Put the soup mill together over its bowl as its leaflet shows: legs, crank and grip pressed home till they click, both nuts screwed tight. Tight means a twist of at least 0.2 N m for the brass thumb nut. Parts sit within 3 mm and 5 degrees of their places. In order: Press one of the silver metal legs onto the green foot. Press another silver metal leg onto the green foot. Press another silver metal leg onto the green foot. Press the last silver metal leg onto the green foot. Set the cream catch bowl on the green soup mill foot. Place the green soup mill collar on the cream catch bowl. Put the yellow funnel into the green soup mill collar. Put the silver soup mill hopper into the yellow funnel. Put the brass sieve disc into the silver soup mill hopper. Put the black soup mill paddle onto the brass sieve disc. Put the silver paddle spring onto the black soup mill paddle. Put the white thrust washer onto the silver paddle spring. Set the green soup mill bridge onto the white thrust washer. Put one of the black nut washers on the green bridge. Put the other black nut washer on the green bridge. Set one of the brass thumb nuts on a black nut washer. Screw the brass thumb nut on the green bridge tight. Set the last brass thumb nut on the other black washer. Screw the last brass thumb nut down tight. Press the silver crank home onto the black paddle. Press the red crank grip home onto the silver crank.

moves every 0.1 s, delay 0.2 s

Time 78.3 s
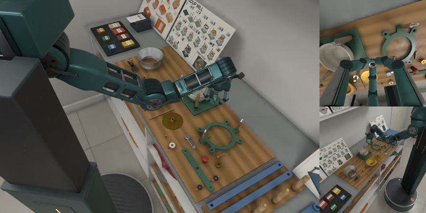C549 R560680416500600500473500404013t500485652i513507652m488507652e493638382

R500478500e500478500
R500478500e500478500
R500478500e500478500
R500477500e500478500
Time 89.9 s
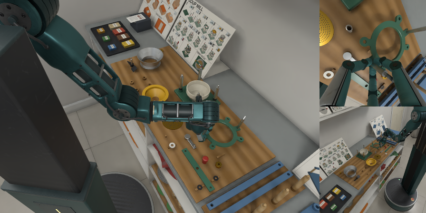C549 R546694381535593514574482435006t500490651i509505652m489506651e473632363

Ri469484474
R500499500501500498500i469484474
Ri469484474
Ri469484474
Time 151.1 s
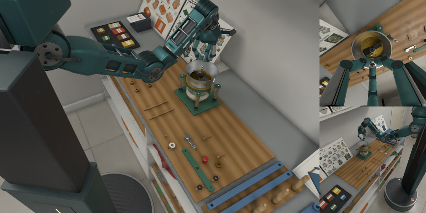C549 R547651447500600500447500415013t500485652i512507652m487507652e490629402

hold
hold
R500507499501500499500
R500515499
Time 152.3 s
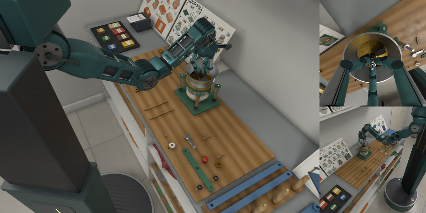C549 R548670447500600501448501414013t500485652i512507652m487507652e486636399

Ri494495496m505495497
Ri494495497m505495497
R500500500t500505498i495496498m504497498
Rt500502499i498499499m501499499
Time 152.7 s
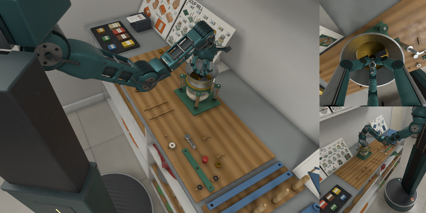C549 R548670447501600501448501414013t500485652i512507652m487507652e486636399

Rt500499500i500500499m499500500
Rt500499500i501501500m499501500
Rt500498500i502501500m498501500
Rt500498500i502501500m498501500
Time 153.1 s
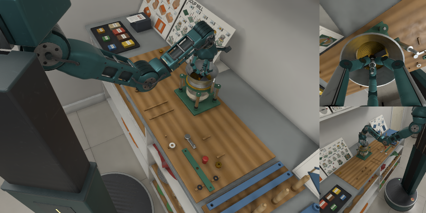C549 R548670447501600501448501415016t500483652i513508652m486508652e486636399

Rt500494500i505503500m495503500
Ri505503500m495503500
Ri505503500
hold
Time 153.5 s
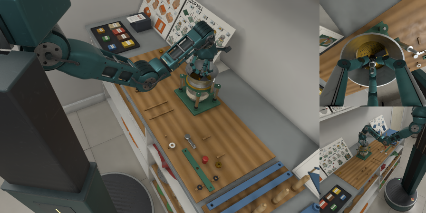C549 R548670447501600501448501415027t500477652i518511652m481511652e486636399

R500499500m499501501
R500493500
R500486500t500499500
R500479500
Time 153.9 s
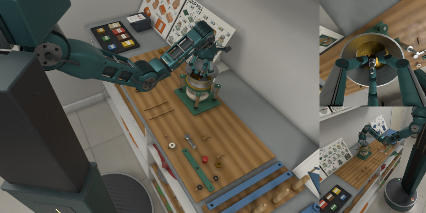C549 R548669447501600501448501415030t500477652i520512652m480512652e486636399

R500474500
R500475500
R500479500
R500488500
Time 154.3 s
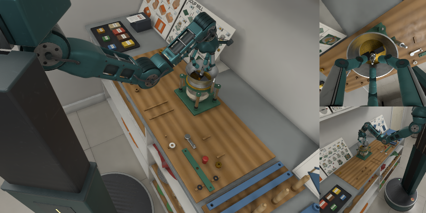C549 R548659447501600501448501415031t500476652i521512652m480512653e488632401

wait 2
Ri500500501m499500500
Rt500491503i508504503m492505502
Rt500476505i524514506m475514505
Rt500456504i540523503m460523503
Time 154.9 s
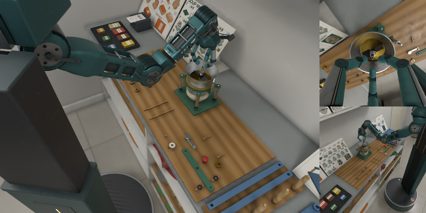C549 R548656447501600501448501415035t500474653i522513653m478513653e489631401

Rt500453498i543525497m458524497
Rm471517494
Rt500482495
hold
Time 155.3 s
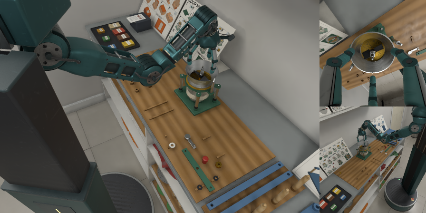C549 R548656447501600501448501415131t500426656i564537656m437537656e489631401

Ri502501499
hold
R499500499500501500500t500507500i498499499m503498500
R495500491500502500500t500514500i493496499m508495500
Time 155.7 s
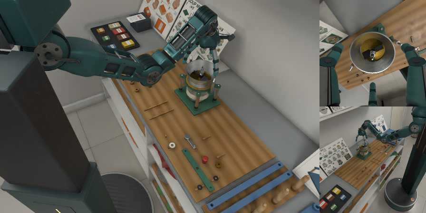C549 R548656447501600501448501415148t500414652i573542653m428542652e489631401

R491500482500504500500t500512500i490494500m511494500
R487502470500506500500t500509500i490494500m510494500
R483504461499508500500t500506500i490494500m510494500
R478509452499510501500t500505500i490494500m511494500
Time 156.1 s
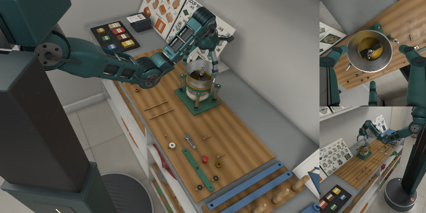C549 R544657440501600501443501418126t500429653i562536653m439535652e486636397

R476514447500511501500t500505500i490494500m511494500
R476522447500511500500t500506500i490494500m511494500
R477530450499511500500t500507500i490494500m511494500
R478536453499510501500t500508500i490494500m511494499
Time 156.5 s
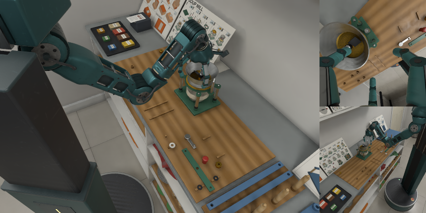C549 R536661422501600501433502426105t500435653i551530652m450529652e477649386

R479540455499509501500t500509500i490494497m510494494
R480542457499509501500t500509500i490494492m510494489
R480542457500509500500t500509500i490494488m511494486
R481541457500509500500t500510497i489494487m510494490
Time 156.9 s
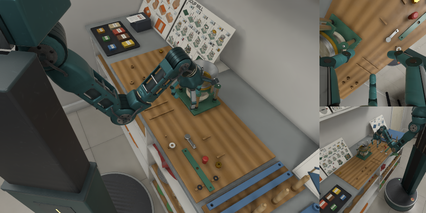C549 R525679400501600500422501438073t500447653i536521649m466520646e460660374

R481540459499509500500t500512492i490494492m508495495
R483536463499508500500t500512488i497498496m502499498
R486530469499506500500t500512487i497498499m502499499
R490522478500505500500t500510492i497499500
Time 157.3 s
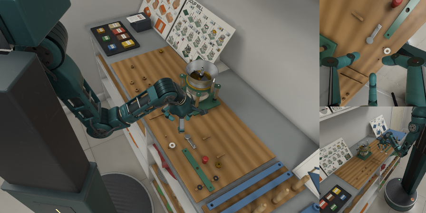C549 R518694385501600500415501447048t500460647i525515637m476514637e442665366

R493514486500503500500t500508496m502499500
R497507492t500499503i495497497m505497498
R499503497t500494503i499500500m501500501
Rt500499499
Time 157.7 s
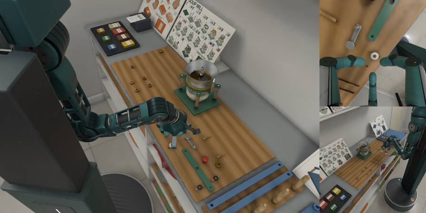C549 R514702376501600501412501452036t500473637i523513637m477513636e436665365

Rt500506497i501500501m499501501
Rt500512494i493496496m507496496
R500501500t500503499i501500500m499500500
R500507500
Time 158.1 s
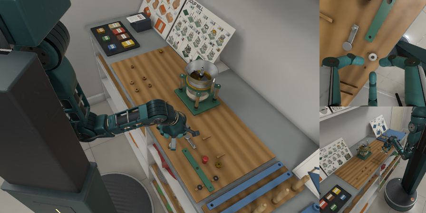C549 R514702376501600500412501452031t500475636i520512635m480512636e436665365

R500515501499501501500
R499520501
R500521500500500500500
R500518500
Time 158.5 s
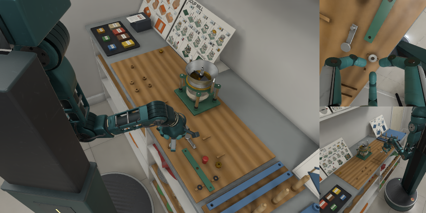C549 R514708376500600499412499453034t500474636i522513636m478513636e435665365

R500513500
R499506500
R499502500
hold
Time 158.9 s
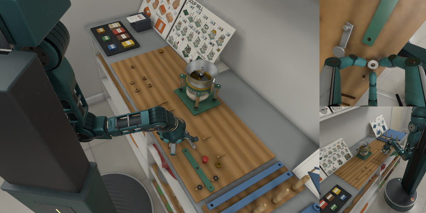C549 R514713376500600500412500452035t500474636i522513636m478513636e433665365

hold
Rt500504500i496498500m504498500
hold
Rt500504500i496498500m504497500
Rt500503500i496498500m504497500
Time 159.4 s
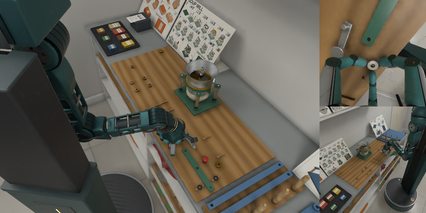C549 R514713376500600500412500452028t500478636i519511636m481511637e433666365

Rt500503500i496498500m504497500
Rt500503500i496498500m504497500
Rt500504500i496498500m504497500
Rt500500499i499499499m502499499
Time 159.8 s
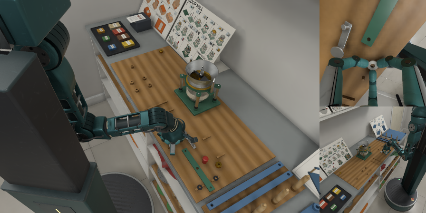C549 R514713376500600500412500452020t500481636i516509637m485509637e433665365

Rt500501498i496498496m504498496
Rt500502498i495497496m505497496
hold
hold
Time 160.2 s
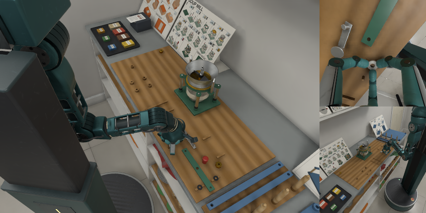C549 R514713376500600500412500452020t500481636i516509636m485509636e433666365

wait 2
R500496500
R501491500
R502483502
R503477506500499500500
R507473517500496500500
